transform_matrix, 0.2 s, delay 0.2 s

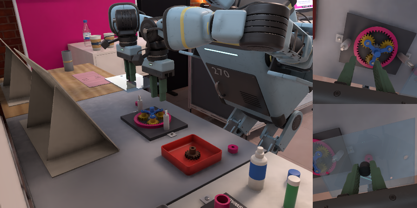R 486 -149 129, 0 0 -100, 2 -100 0, 21. L 485 40 110, 0 0 -100, 6 -100 0, 35. Base. Camera 912 724 413, -48 -79 -38, -84 54 -4
right matrix: 1.000 0.023 -0.002 0.486 0.023 -1.000 -0.001 -0.149 -0.002 0.001 -1.000 0.129; gripper: 0.021
left matrix: 0.998 0.061 0.004 0.485 0.061 -0.998 0.000 0.040 0.004 0.000 -1.000 0.110; gripper: 0.035
base: 0.000 0.000 0.000

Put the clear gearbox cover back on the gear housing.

right matrix: 1.000 0.025 0.000 0.491 0.025 -1.000 0.002 -0.053 0.000 -0.002 -1.000 0.130; gripper: 0.010
left matrix: 0.992 0.127 -0.002 0.457 0.127 -0.992 -0.002 0.136 -0.002 0.002 -1.000 0.115
